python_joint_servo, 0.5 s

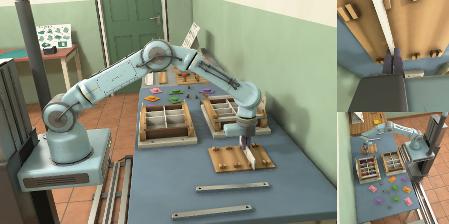R joints 2 57 -12 67 -6 66 57, 707 -89 41, 1 0 -100, -100 1 -1, 3. Torso joints 530. Base. Camera 409 -1046 603, 3 92 -39, 100 -6 -7
arm.servo_j([0.038, 1.002, -0.203, 1.168, -0.106, 1.157, 0.999])
arm.gripper.move(0.003)
torso.move(0.530)
base.move(0.000, 0.000, 0.000)

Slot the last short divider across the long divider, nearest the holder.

arm.servo_j([0.036, 0.976, -0.209, 1.158, -0.123, 1.200, 0.987])
arm.gripper.move(0.000)
